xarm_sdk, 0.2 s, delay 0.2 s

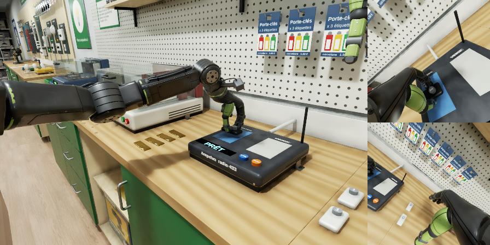R 575 -133 1224, 0 0 -100, 100 0 0, 96, tips 15 -12 123, 21 106 124, 4 106 125, -13 107 122, -28 104 102. L 716 228 966, 0 0 -100, -100 0 0, 31, tips 15 -23 124, 24 -69 125, 7 -69 125, -10 -43 56, -22 -42 50. Camera 134 -243 1255, 58 74 -34, 77 -63 -4
right.set_servo_cartesian([575.4, -132.9, 1223.6, -179.9, 0.1, 90.0])
right.set_gripper_position(850)
right.move_thumb(14.9, -12.0, 123.1)
right.move_index(21.1, 105.6, 124.2)
right.move_middle(3.9, 106.3, 125.3)
right.move_ring(-12.6, 106.7, 121.6)
right.move_little(-28.1, 104.3, 102.2)
left.set_servo_cartesian([715.9, 227.5, 965.8, -179.8, 0.0, -89.9])
left.set_gripper_position(274)
left.move_thumb(15.4, -23.2, 124.1)
left.move_index(23.7, -69.0, 125.5)
left.move_middle(6.7, -69.2, 125.0)
left.move_ring(-10.5, -42.7, 55.7)
left.move_little(-22.1, -41.7, 50.5)

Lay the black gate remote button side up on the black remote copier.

right.set_servo_cartesian([575.5, -132.9, 1223.6, -180.0, 0.0, 90.0])
left.set_servo_cartesian([716.9, 227.7, 960.1, -180.4, 0.1, -89.9])
left.set_gripper_position(146)
left.move_thumb(16.9, -39.7, 119.6)
left.move_index(22.7, -60.3, 123.5)
left.move_middle(6.3, -60.6, 122.2)
left.move_ring(-10.7, -42.9, 55.6)
left.move_little(-21.7, -41.7, 50.3)
